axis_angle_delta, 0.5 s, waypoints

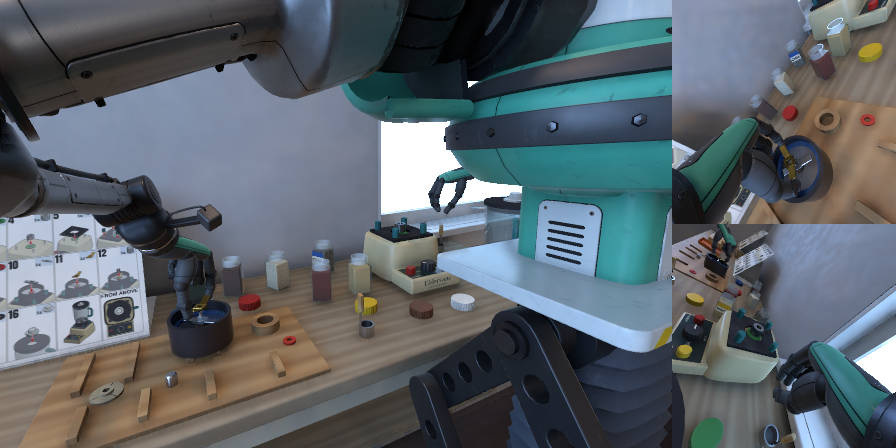R 539 -271 150, 12 24 -96, 42 87 26, 10, tips 15 35 124, 21 59 125, 4 60 125, -12 60 122, -27 62 109. L 360 400 85, 1 0 -100, -87 49 0, 35, tips 15 -13 125, 15 -80 125, 7 -45 65, -10 -42 58, -21 -41 52. Base. Camera -214 372 343, 90 -36 -24, -38 -92 -3

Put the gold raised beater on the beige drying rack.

right gripper: 1.0; thumb: 0.0 0.0 0.0; index: 0.0 0.0 0.0; middle: 0.0 0.0 0.0; ring: 0.0 0.0 0.0; little: 0.0 0.0 0.0
left position: -7.4 -4.1 -0.7; gripper: 2.0; thumb: 0.2 -0.7 -0.1; index: 0.0 0.7 0.0; middle: 0.0 0.0 0.0; ring: 0.0 0.1 0.0; little: 0.0 0.0 0.0
base: 0.0 0.0 0.0
